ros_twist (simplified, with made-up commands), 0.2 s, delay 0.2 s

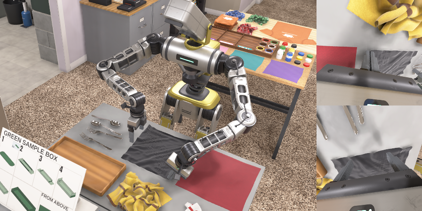R 407 -98 871, 0 0 -100, -99 -11 1, 98. L 536 169 842, -1 -35 -93, -1 -93 35, 2. Base. Camera 1433 566 1952, -71 -38 -59, -50 86 5

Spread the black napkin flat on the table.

right_twist: {linear: {x: 0.006, y: 0.002, z: -0.078}, angular: {x: 0.04, y: -0.03, z: -0.05}}
right_gripper: {position: 0.103}
left_twist: {linear: {x: -0.002, y: -0.001, z: 0.000}, angular: {x: -0.10, y: 0.01, z: 0.00}}
left_gripper: {position: 0.000}
cmd_vel: {linear: {x: 0.000, y: 0.000}, angular: {z: 0.00}}
